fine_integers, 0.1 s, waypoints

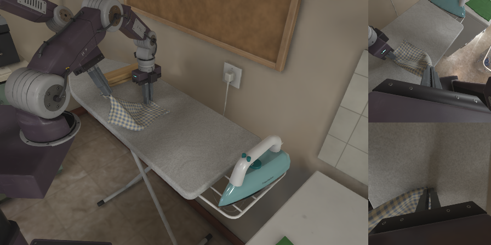R 488 -370 893, -3 1 -100, 74 -67 -3, 8. L 325 -261 1032, -16 -47 -87, -95 33 0, 2. Camera -498 -547 1554, 79 2 -62, 4 -100 2
48766,-37025,89255,-28485,-12625,405,799,32510,-26062,103161,15592,-21858,4159,179

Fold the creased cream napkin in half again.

48026,-36437,88836,-28439,-12598,437,299,32445,-26106,103199,15588,-21866,4156,293
